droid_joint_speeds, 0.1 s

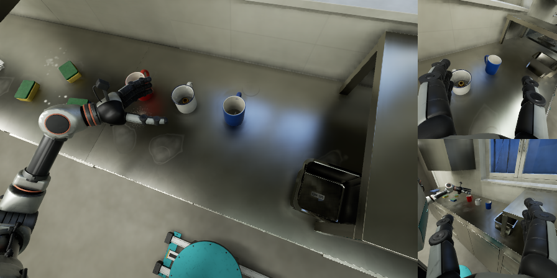R joints 0 30 59 138 -59 89 -114, 289 -307 417, 54 84 -8, 84 -54 5, 126, tips 0 -75 145, 23 74 147, 0 74 147, -23 74 147. L joints -23 46 35 111 -84 50 -126, 503 456 224, 84 -43 -35, -41 -90 13, 126, tips 0 76 145, 23 -74 147, 0 -74 147, -23 -74 147. Torso joints 805. Camera 403 96 712, 20 30 -93, 63 -77 -11

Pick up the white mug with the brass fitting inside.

[0.00, 0.00, -0.01, 0.00, 0.00, 0.00, 0.00, 0.00, 0.000, 0.000, 0.000, 0.000, 0.000, 0.000, 0.000, 0.000, 0.000, 0.000, 0.000, 0.000, 0.03, -0.19, -0.11, -0.45, 0.02, -0.02, -0.71, 0.00, 0.000, 0.000, 0.000, 0.000, 0.000, 0.000, 0.000, 0.000, 0.000, 0.000, 0.000, 0.000, 0.000]
